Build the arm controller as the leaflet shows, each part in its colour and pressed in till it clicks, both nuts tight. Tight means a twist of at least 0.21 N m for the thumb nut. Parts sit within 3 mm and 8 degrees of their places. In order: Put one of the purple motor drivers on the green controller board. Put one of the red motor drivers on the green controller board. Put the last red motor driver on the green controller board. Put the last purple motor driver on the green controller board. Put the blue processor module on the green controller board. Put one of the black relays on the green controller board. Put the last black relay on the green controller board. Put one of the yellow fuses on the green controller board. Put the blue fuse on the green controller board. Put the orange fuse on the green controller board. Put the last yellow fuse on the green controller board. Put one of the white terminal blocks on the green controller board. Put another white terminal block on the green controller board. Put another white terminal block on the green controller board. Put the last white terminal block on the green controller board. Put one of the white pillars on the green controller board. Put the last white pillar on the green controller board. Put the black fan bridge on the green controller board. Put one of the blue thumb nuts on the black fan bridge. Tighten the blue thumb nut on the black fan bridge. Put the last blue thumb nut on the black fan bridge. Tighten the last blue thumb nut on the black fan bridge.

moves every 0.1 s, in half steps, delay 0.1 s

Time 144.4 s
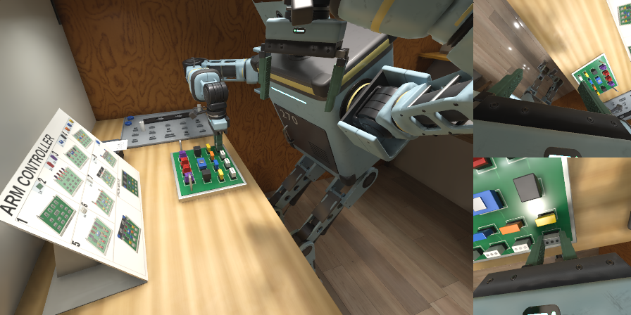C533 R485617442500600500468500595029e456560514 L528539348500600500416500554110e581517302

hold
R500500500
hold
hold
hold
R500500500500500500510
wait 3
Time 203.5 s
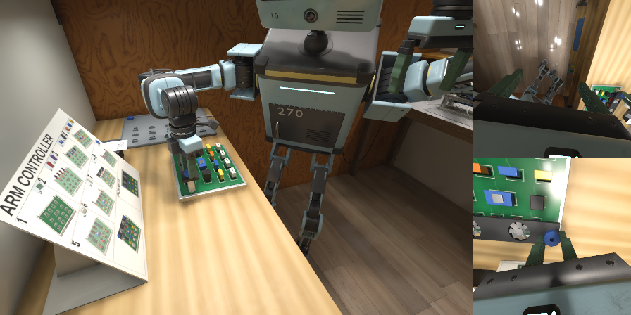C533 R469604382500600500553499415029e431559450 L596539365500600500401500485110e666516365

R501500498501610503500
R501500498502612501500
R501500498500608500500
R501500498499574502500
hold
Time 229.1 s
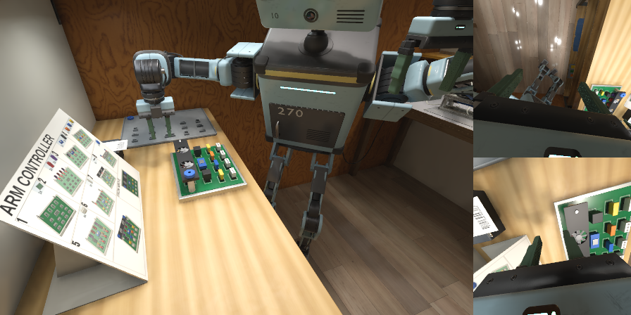C533 R436596428500600500595500532042e430552502 L596539365500600500401500485110e666516365

R438510591500492500500e540498584
R436510590500492500500
R436510590502494501500
R438510591502494501500
R439510590500492500500
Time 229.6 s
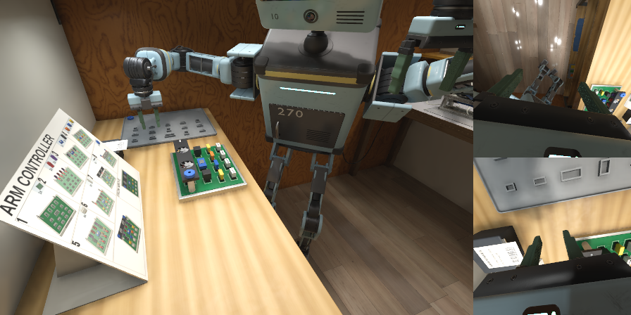C533 R419599452500600500592500539042e441550524 L596539365500600500401500485110e666516365

R439510590500492500500e536500543
R438510591502492501503
R438510591500492500500
R438510591500494500500
R439508590502494501500e516502516
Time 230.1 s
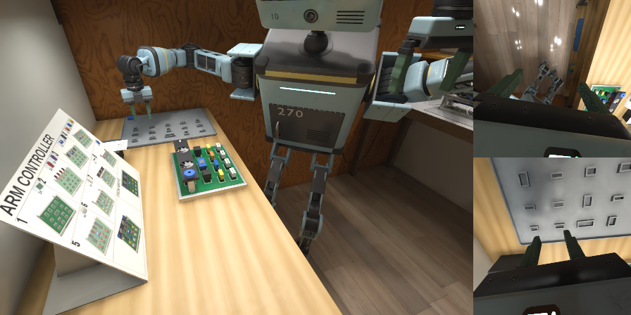C533 R402602477501600499589500546045e451548536 L596539365500600500401500485110e666516365

R439510590502492501500e512506511
R437510589500492500500e506506506
R439510590500492500500
R439508590501492503500
R439510590502494501500
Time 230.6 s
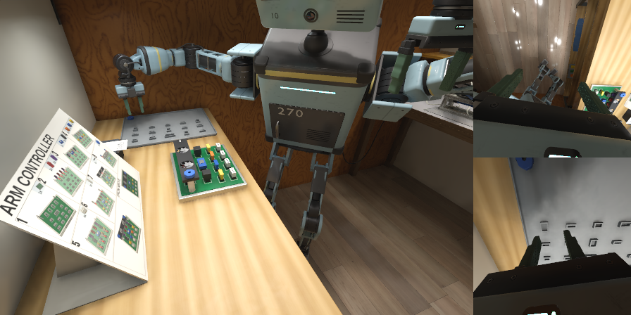C533 R384604502501600499586500552045e453549538 L596539365500600500401500485110e666516365

R437510589500496500500e479506477
R437512584e472514468
R446526577
R456540563
R471546536
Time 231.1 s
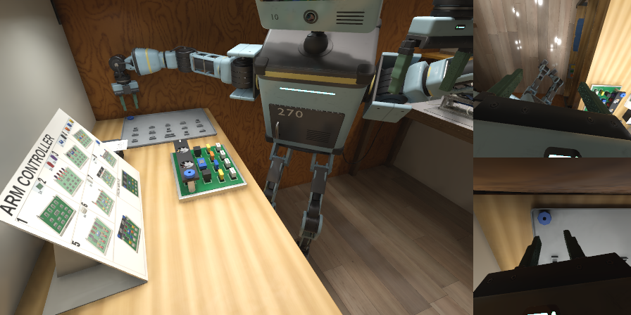C533 R368610525501600499584500554045e446551531 L596539365500600500401500485110e666516365

R486544513
R495528502
R500510500502500501500
hold
hold
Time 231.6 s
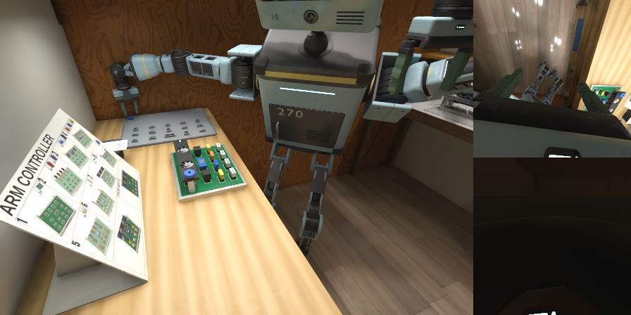C533 R366617528500600500584500554045e442554526 L596539365500600500401500485110e666516365

hold
R492500493500488500500
R485500490499480502500
R487500491499486502500
hold
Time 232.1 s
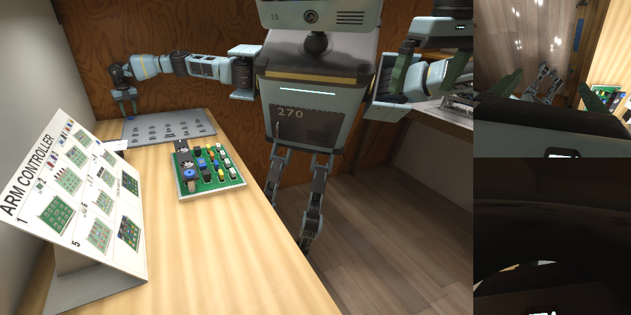C533 R364617527499600499579501561045e441554524 L596539365500600500401500485110e666516365

hold
hold
hold
R502514501501500498500
R502526501501500498474
R500520500
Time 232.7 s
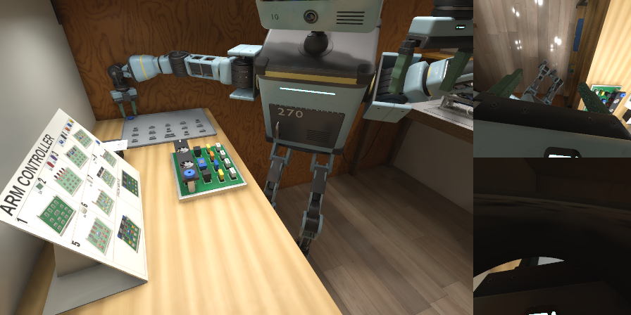C533 R364619527500600500579500562045e440554523 L596539365500600500401500485110e666516365

hold
hold
hold
hold
R500470500
R505438496
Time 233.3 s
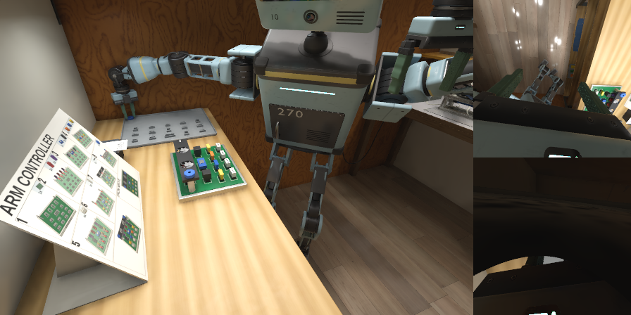C533 R364620527500600500579500562029e440555523 L596539365500600500401500485110e666516365

R522424478e525482534
R539426458e536484547
R555448441501492498500e539488549
R566472427499480497500
R571488421498460499500
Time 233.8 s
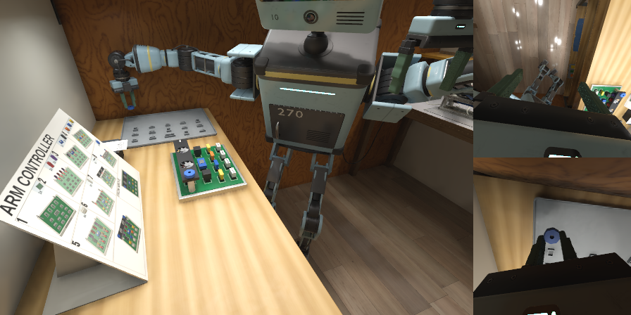C533 R373603516500600501576500565029e448550532 L596539365500600500401500485110e666516365

R574490420498444499500
R576490421499438497500e526502523
R576490421499436497500
R574490420499436497500
R575490418499436497500e504498502
